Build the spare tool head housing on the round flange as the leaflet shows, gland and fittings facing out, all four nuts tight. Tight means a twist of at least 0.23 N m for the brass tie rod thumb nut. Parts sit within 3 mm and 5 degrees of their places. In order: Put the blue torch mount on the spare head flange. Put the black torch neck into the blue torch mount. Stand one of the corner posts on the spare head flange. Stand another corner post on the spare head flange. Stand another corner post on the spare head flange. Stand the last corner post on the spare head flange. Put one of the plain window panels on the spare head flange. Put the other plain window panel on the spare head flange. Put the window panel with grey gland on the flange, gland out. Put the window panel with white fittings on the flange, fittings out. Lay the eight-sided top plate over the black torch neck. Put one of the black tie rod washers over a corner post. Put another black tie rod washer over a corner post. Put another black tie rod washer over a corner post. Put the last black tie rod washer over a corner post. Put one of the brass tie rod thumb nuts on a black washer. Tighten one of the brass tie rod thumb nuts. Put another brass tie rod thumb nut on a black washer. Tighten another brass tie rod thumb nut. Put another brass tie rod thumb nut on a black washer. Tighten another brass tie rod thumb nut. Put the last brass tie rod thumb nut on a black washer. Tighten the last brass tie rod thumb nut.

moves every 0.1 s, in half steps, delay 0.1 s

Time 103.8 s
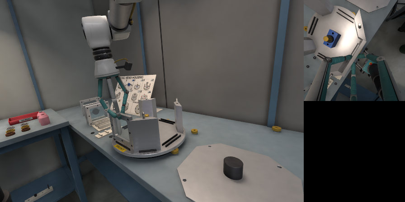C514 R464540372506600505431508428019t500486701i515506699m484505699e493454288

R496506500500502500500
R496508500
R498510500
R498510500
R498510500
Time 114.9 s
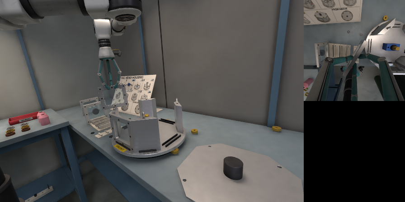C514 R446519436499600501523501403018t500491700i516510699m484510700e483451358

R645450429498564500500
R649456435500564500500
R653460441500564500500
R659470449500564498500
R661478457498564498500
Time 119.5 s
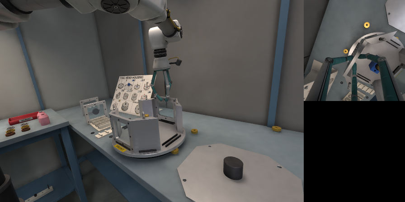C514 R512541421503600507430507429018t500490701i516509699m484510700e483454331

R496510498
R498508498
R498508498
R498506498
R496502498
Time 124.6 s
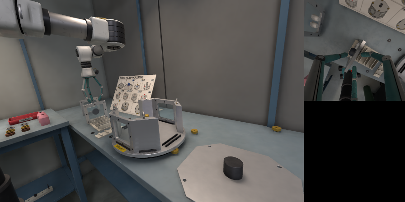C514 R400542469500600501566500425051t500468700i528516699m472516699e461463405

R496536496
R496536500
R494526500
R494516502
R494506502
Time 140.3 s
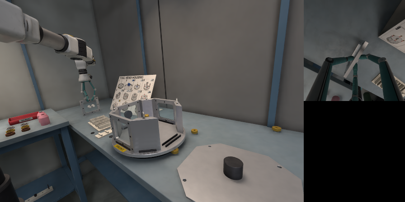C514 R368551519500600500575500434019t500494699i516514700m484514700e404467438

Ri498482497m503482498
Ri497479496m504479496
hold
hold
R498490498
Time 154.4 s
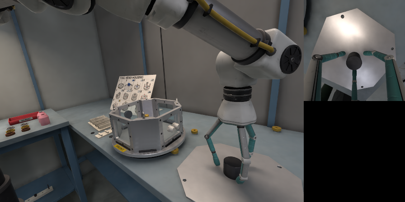C514 R550574334500600500576500435069t500459700i536520700m464521700e474462302

R492496500
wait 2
Rt500506500i495497500m504497500
hold
Rt500506500i495497500m505497500
Rt500506500i495497500m505497500
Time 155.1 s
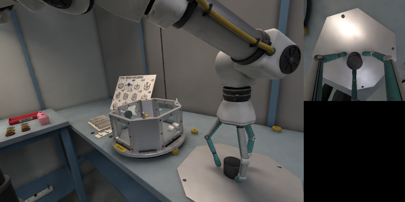C514 R550574334500600500576500435059t500465700i531518700m468518700e474462302

Rt500506500i495497500m505497500
Rt500506500i495497500m505497500
Rt500506500i495497500m505497500
Rt500506500i495497500m505497500
Rt500503499i497499499m502499499
Rt500516495i480489493m520489493
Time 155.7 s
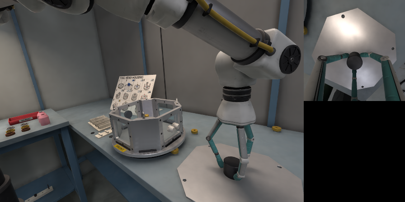C514 R550574334500600500576500435043t500474700i524514700m475515700e474462302

Rt500530489i463479484m537479484
Rt500539484i452472476m548472476
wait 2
R494486500i454472476
R494476500t500537485
R494460500
R492436502
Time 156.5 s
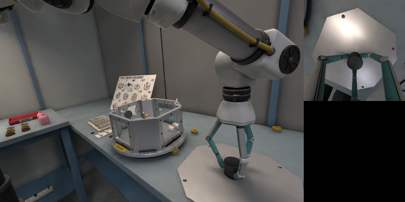C514 R550574334500600500576500435039t500476699i523514699m476515699e473461301

R488404502e490484478
R482366508e485472468
R474342515500502500500e481466464
R461332527500504500500e483464466
R447336543
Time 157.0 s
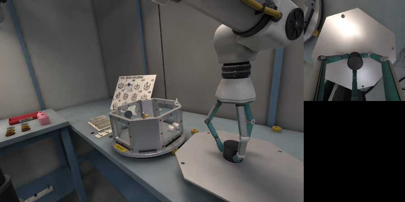C514 R549557335500600500576500435039t500477698i523514699m476515699e470457295

R435346559500504500500
R420364576
R408384590e498480498
R398406602500504500500e504492506
R392428610
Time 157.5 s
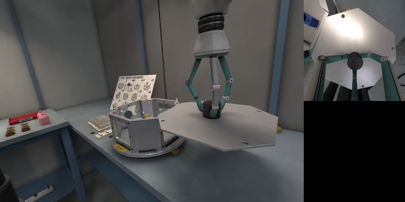C514 R535529348500600501574500433039t500477698i523514699m476515699e466449288

R386448616500504500500t500535486i453471475m547471476
R382464618
R382478620500504502500e527502543
R380490620e531510549
R380502620
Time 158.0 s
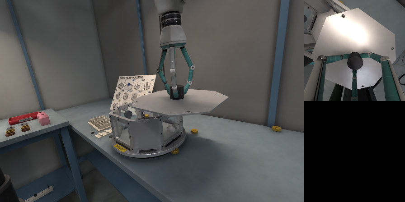C514 R514522371501600500573499431039t500476698i523514699m476515699e469449293

R382508618
R390514610500502500500
R400516598
R422512574
R445506549
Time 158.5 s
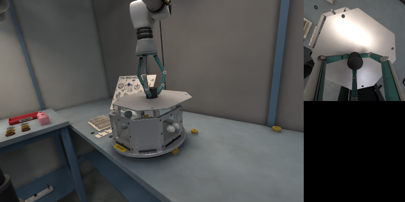C514 R493526393501600500572499430039t500476698i523514699m476514699e476450306

R467500525
R482496512
R490492506
hold
hold
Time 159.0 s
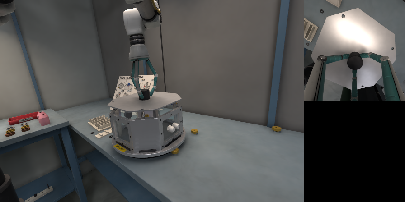C514 R488528398500600500572500430039t500476698i523514699m476514699e477450309

hold
R494490498
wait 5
R498488498
hold
hold
hold
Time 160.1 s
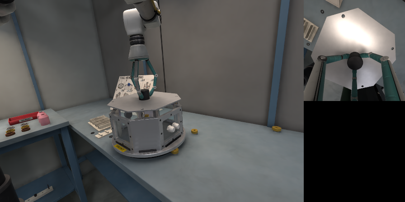C514 R488528398500600500572500430039t500476698i523514699m476514699e477450309

R496490498
Rt500535487m548473476
hold
hold
hold
R494490498498498498500
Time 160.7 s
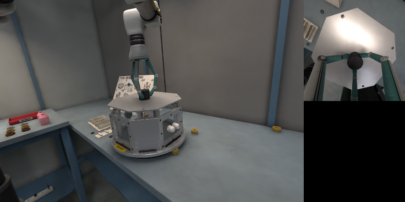C514 R488528398500600500572500430039t500476698i523514699m477515699e477450309

R494492498498498496500
R494496498
R496500498
R496502498
R496504498i452471474m547471475
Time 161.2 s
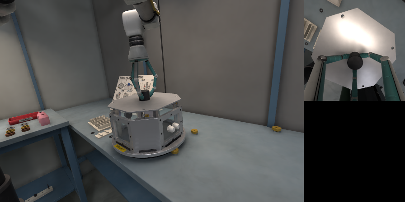C514 R488529398502600499572498431039t500476698i523514699m477515699e477450309

R496504500
R496504498
R496490498i453472475
hold
hold
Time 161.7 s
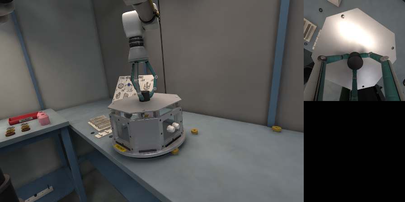C514 R488529398502600499572498431039t500476698i523514699m477515699e478450310

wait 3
Ri452472474
R496494500
R496498500
R496502500
R496506500
R496506500
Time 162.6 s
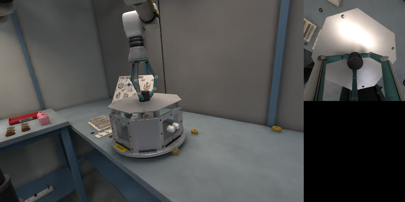C514 R488530398502600499572498431039t500477698i523514699m477515699e478450310

R496490500
hold
hold
hold
hold
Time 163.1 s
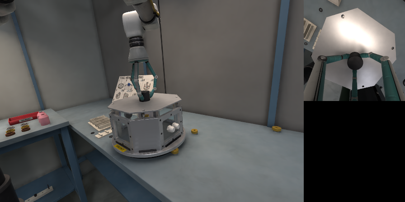C514 R488529398502600499572498431039t500477698i523514699m477515699e478450310

hold
hold
R496492498
R496494498
R496496498
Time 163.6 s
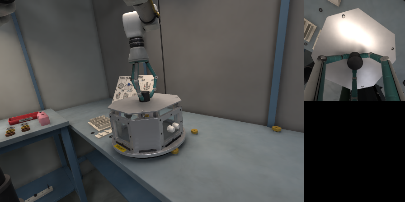C514 R488530398502600499572498431039t500476698i523514699m476514699e478450310

R496498498
R496498498
R496498498
R496498498
R496498498t500534488i453471474m548472475
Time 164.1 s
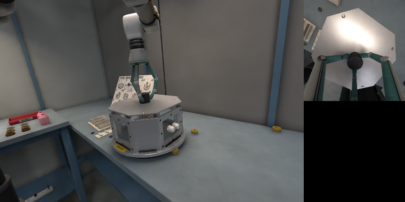C514 R488531398502600499572498431039t500476698i523514699m476514699e478450310

R496498498
R496498498
R496500498
R496500498
R496500498
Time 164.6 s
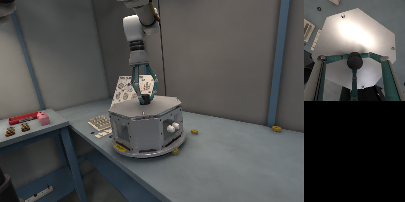C514 R488533398502600499572498431039t500476699i523514699m476514699e478450310

R496498498
R496498498
R496498498
R496500500
R496500500
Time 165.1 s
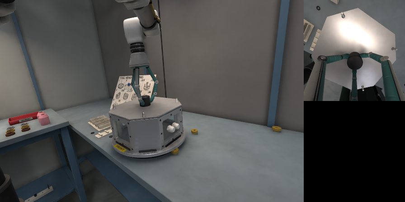C514 R488535398502600499572498431039t500476699i523514699m476514699e478450310

R496498498
R496500498
R496498498
hold
R496494498
R496492498
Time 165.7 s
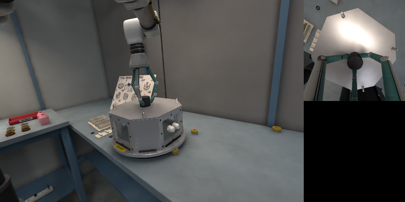C514 R488536398502600499572498431039t500476699i523514699m476514699e478450310

hold
R494490500
R496490500
R498490500
R500488498
R498488498
R498490498
R496492498
R496496498
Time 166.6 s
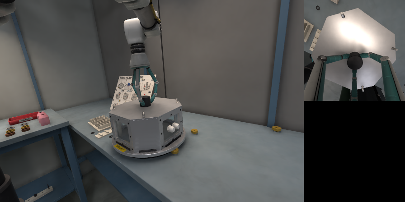C514 R488535398502600499572498431039t500476699i523514699m476514699e478450310

R496498498
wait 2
R496494498
R494492496
R494492494
R494492496
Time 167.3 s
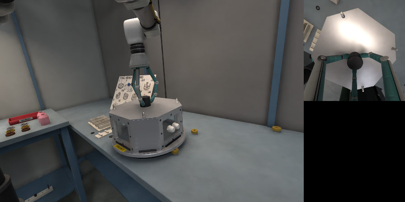C514 R488535398502600499572498431039t500476699i523514699m476514699e478449310

R492490496
R492490498
R490488498t500534488i452470473m548473475
R492488500
R494490500
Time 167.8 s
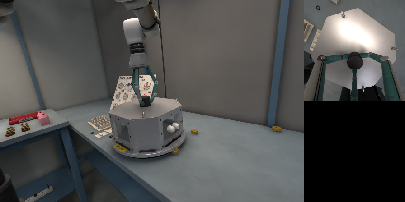C514 R488535398502600499572498431039t500476699i523514699m477514699e478449310

R494492498
R494494498
R494496498
R496496498
R496498498
hold
R494496500
R494494504
R496492504
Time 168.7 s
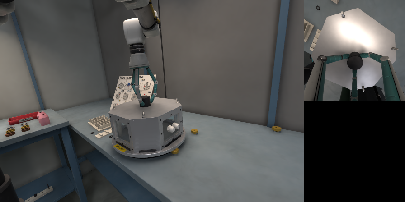C514 R488536398502600499572498431039t500476699i523514699m477514699e478449310

R498490504
R496490500
R494492498
R494494496
hold
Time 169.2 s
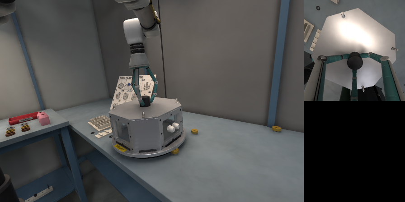C514 R488535398502600499572498431039t500476699i523514699m476514699e478449311

R496496498
hold
R498494498
R500492498
hold
R502490498
R502490496
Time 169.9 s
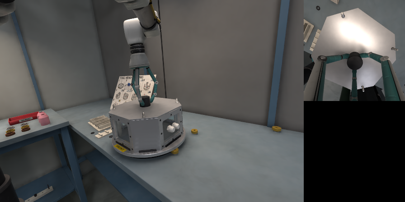C514 R488535398502600499572498431039t500476699i523514699m476514699e478449311

R502490496
R500488496
R498490494
R498492496
R498494496
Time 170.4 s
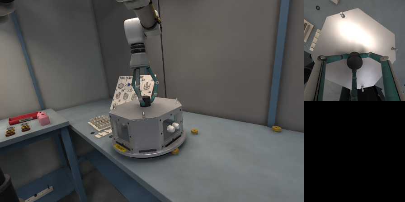C514 R488535398501600499572498431039t500475699i523513699m476514699e478449310

R498496498
hold
R498496496
R500496496
R498494496
R496492496
R496492494
R494490492
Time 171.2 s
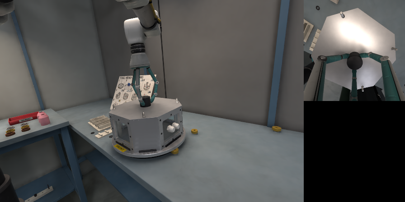C514 R488535398502600499572498431039t500475699i523513699m476513699e478449310

hold
R492490494
R490488494
R492490496
R494492498
